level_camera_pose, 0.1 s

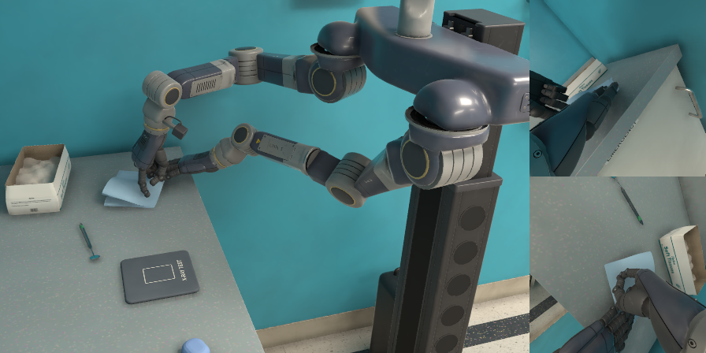R -238 655 1250, 31 84 44, -78 49 -40, 0, tips 33 78 94, 28 108 121, 5 40 64, -10 38 59, -22 38 55. L -193 730 1314, -28 96 5, 94 29 -17, 27, tips 56 -104 74, 26 -140 101, 4 -152 104, -18 -145 98, -40 -122 87. Camera 1584, 1 46 89, 100 -1 0
R441664563531584544422549460000t500500500i500500500m500500500r500500500l500500500 L452683579472596505594529483027t500500500i500500500m500500500r500500500l500500500

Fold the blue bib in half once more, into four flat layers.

R441664563532584545423550461000t500499500i500505498 L451683579473596505595527483026i501502502m500499498l500501500
